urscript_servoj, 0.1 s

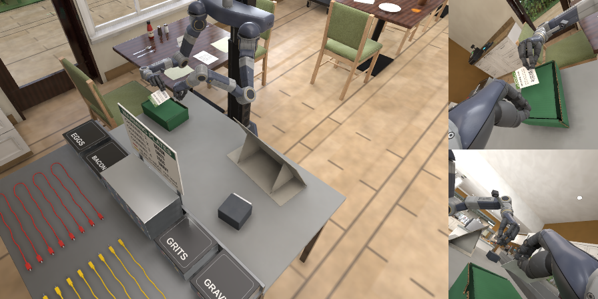R joints 35 31 -37 68 118 -76 -89, 531 -66 953, 22 87 -44, 11 43 90, 0, tips 14 43 123, 26 51 124, 6 54 125, -10 43 56, -22 42 51. L joints 36 54 -52 95 66 -82 -24, 520 89 967, 10 -8 -99, -48 87 -12, 0, tips 15 -43 124, 23 -50 125, 6 -50 125, -10 -40 65, -22 -40 59. Torso joints 551. Base. Camera 1334 1194 2035, -49 -45 -75, -68 73 0
servoj([0.6126, 0.5371, -0.6486, 1.1924, 2.0679, -1.3313, -1.5567]) # right
rq_move(255) # right
set_thumb([0.014, 0.043, 0.123]) # right
set_index([0.026, 0.051, 0.124]) # right
set_middle([0.006, 0.054, 0.125]) # right
set_ring([-0.010, 0.043, 0.056]) # right
set_little([-0.022, 0.042, 0.051]) # right
servoj([0.6241, 0.9411, -0.9049, 1.6589, 1.1561, -1.4321, -0.4251]) # left
rq_move(255) # left
set_thumb([0.015, -0.043, 0.124]) # left
set_index([0.023, -0.050, 0.125]) # left
set_middle([0.006, -0.050, 0.125]) # left
set_ring([-0.010, -0.040, 0.065]) # left
set_little([-0.022, -0.040, 0.059]) # left
set_torso([0.551])
set_base([0.000, 0.000, 0.0000])

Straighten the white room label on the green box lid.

servoj([0.6096, 0.5163, -0.6412, 1.1451, 2.0673, -1.3642, -1.6150]) # right
set_thumb([0.020, 0.071, 0.108]) # right
set_index([0.019, 0.035, 0.116]) # right
set_middle([0.005, 0.036, 0.114]) # right
set_ring([-0.011, 0.043, 0.055]) # right
servoj([0.4870, 0.9961, -0.8824, 1.4581, 1.2383, -1.3809, -0.5656]) # left
rq_move(254) # left
set_thumb([0.019, -0.075, 0.107]) # left
set_index([0.019, -0.034, 0.117]) # left
set_middle([0.004, -0.035, 0.116]) # left
set_ring([-0.010, -0.040, 0.062]) # left
set_little([-0.020, -0.040, 0.056]) # left
set_base([0.000, 0.000, 0.0001])
